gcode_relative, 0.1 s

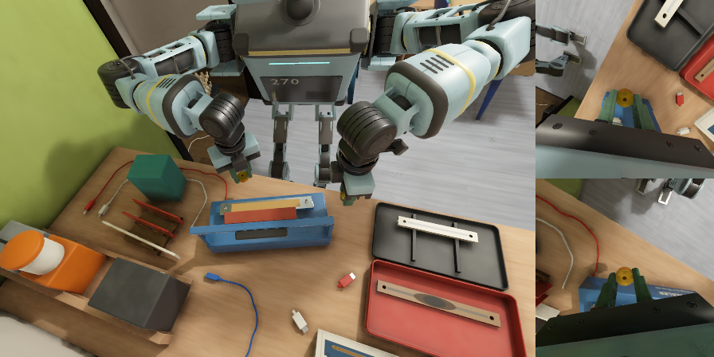R 485 -127 84, 0 0 -100, -54 84 0, 27. L 535 138 107, 0 0 -100, 98 17 0, 27. Camera 841 56 624, -54 -17 -82, -14 98 -11

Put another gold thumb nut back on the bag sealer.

T1 G91 G1 X3.0 Y-4.5 Z7.0 A0.0 B0.0 C0.0 S17.1
T2 G91 G1 X1.4 Y-11.2 Z4.4 A0.0 B0.0 C0.0 S17.1
